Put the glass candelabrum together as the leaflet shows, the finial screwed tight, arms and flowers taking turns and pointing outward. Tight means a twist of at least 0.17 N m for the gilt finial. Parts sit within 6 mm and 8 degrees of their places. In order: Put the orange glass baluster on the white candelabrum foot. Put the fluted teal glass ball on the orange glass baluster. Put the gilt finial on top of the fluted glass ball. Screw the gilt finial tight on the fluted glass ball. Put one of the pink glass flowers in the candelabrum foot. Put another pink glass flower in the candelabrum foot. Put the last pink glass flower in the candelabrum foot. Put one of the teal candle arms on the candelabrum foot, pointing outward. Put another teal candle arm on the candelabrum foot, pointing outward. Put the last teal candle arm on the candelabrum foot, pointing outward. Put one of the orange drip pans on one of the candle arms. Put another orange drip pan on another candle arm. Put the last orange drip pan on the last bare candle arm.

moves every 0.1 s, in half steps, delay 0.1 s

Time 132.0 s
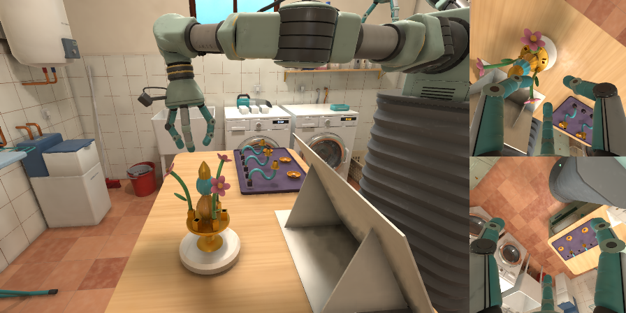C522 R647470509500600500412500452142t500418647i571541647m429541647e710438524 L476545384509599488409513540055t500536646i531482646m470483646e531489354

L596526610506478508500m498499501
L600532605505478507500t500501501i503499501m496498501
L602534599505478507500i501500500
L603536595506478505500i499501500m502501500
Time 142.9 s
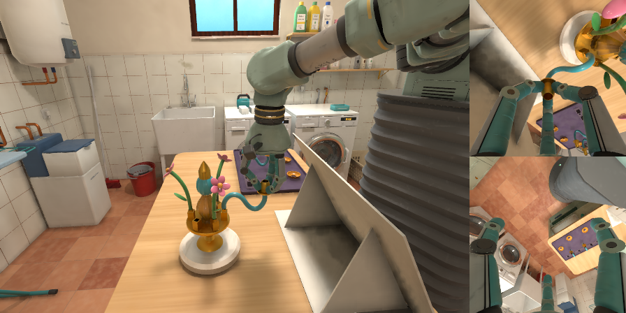C522 R647470509500600500412500452142t500418647i571541647m429541647e710438524 L517564364499600504400499498013t500515645i513493645m488493645e567479318

hold
Lt501479488i478515485m518514488
Lt500493497i492506496m506505497
Lt500501500i501500500m499500500
Lt500502500i502499500m498499500
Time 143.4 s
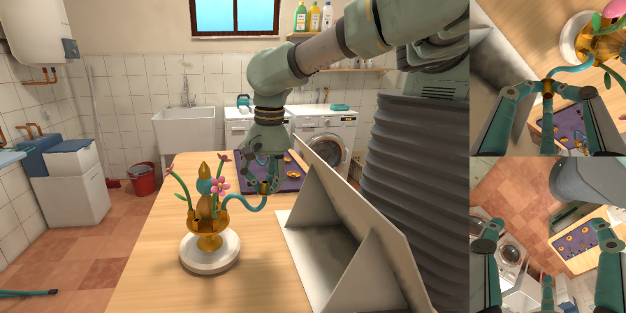C522 R647470509500600500412500452142t500418647i571541647m429541647e710438524 L517564364499600504400499498015t500516646i514492646m487493646e567479318

Lt500503499i502499499m498499499
Lt500503499i503499499m497498499
Lt500507500i506497500m492496500
Lt500506501i506496501m493496501
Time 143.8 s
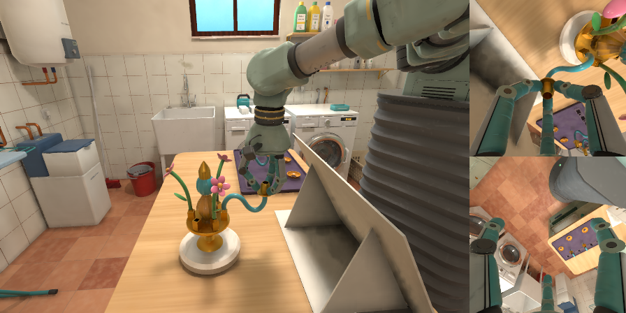C522 R647470509500600500412500452142t500418647i571541647m429541647e710438524 L517564364499600504400499498023t500520645i517491645m484491645e567479318

hold
Lt500502501
L503494500t500503501i503498501m497498501
L504482498m497498500
L506464500t500503500m497498500
